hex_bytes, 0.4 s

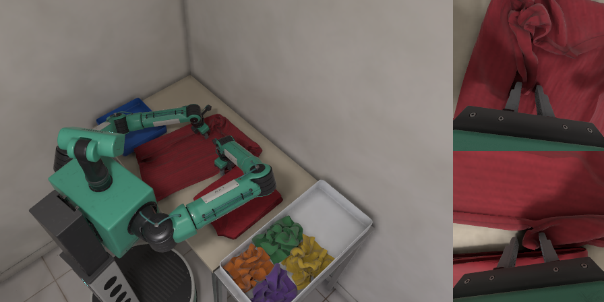R -5 1523 1060, 0 100 0, 71 0 71, 40. L -121 1524 1297, 20 97 16, 64 0 -77, 26. Base. Camera 1543, 0 79 61, 100 0 0

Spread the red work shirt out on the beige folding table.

7FA802804800800800FFF8008068058097FF7E4DA6800800800
